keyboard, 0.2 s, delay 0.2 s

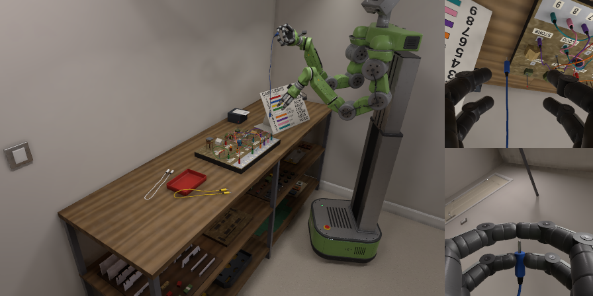R 317 234 1826, -76 -34 -56, -6 -82 58, 0, tips 18 -7 129, 18 4 129, -18 12 130, -18 -11 130. L 373 668 1856, -54 82 20, -34 0 -94, 59, tips 18 38 146, 18 -38 147, -18 -37 147, -18 38 147. Base. Camera 921, 0 47 89, 100 0 0

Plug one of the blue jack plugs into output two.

B 3 9 -0.4
